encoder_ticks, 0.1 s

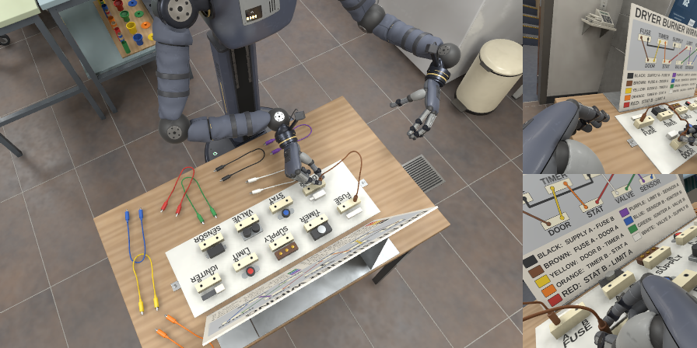R joints 30 28 -75 104 -34 -75 156, 542 -57 49, 71 49 -51, 61 -79 8, 0, tips 17 36 125, 16 57 125, 7 45 62, -10 43 56, -22 42 51. L joints 17 32 2 88 88 -74 -1, 538 236 140, -15 -79 -59, -96 25 -9, 96, tips 15 12 123, 21 -106 124, 4 -106 125, -13 -107 122, -28 -104 102. Torso joints 765. Camera 941 -442 1131, -42 20 -89, 51 86 -4
2387,2368,1190,3230,1665,1193,3823,0,17,36,125,16,57,125,7,45,62,-10,43,56,-22,42,51,2239,2407,2074,3051,3050,1209,2041,96,15,12,123,21,-106,124,4,-106,125,-13,-107,122,-28,-104,102,765

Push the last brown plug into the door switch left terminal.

2384,2365,1189,3218,1663,1199,3828,0,16,54,118,19,40,118,7,45,62,-10,44,56,-21,41,51,2241,2407,2073,3049,3049,1208,2041,96,15,12,123,21,-106,124,4,-106,125,-13,-107,122,-28,-104,102,765
